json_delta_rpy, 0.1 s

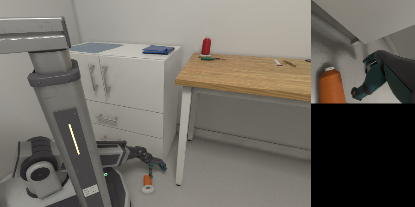R 100 -533 87, -36 -1 -93, 30 -95 -11, 82, tips 15 -1 122, 21 96 121, 4 96 123, -13 97 119, -28 96 102. Camera -556 -218 1013, 79 -37 -49, -43 -90 -1

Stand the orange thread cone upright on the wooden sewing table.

{"arm": {"position": {"x": 0.6, "y": 5.5, "z": 0.1}, "rotation": {"roll": 0.0, "pitch": 1.0, "yaw": -3.7}}}
